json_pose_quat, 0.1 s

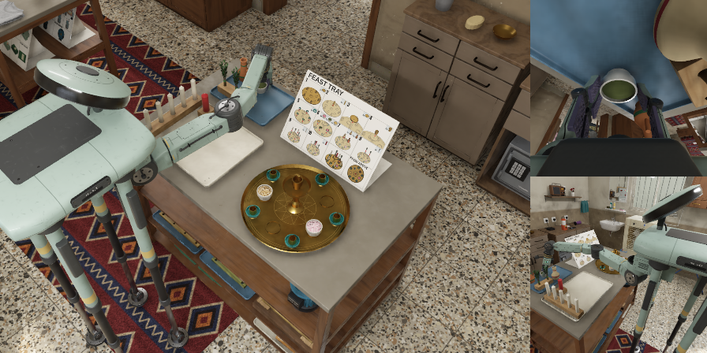R 962 135 841, 22 26 -94, -77 64 0, 57. Base. Camera -315 -1086 2377, 46 43 -78, 69 -73 1
{"arm": {"position": [0.962, 0.135, 0.841], "rotation": [0.157, -0.416, 0.893, 0.075], "gripper": 0.057}, "base": [0.000, 0.000, 0.000]}

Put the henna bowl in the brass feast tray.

{"arm": {"position": [0.962, 0.135, 0.851], "gripper": 0.047}}
